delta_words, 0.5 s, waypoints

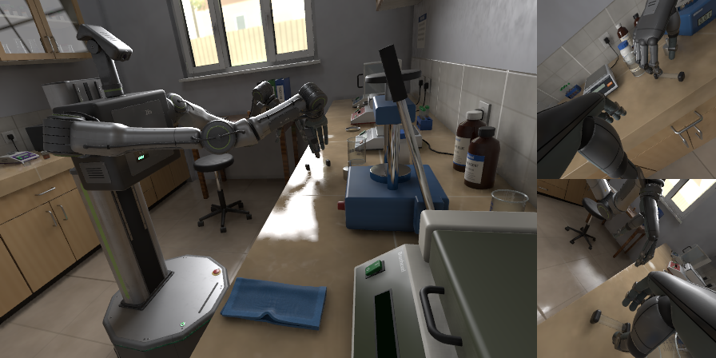R 140 340 1068, 14 99 0, 1 0 100, 50, tips 18 22 148, 25 89 149, 5 90 149, -15 90 145, -32 92 130. L 61 335 1286, 0 100 0, -96 0 29, 114, tips 18 13 147, 25 -124 148, 5 -124 149, -15 -125 145, -33 -123 122. Camera 409, -5 37 93, 99 13 0

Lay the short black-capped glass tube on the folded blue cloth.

R down 6 near 1 open 1t500500500i500500500r500499500l500500500 L down 6 tipaway 0
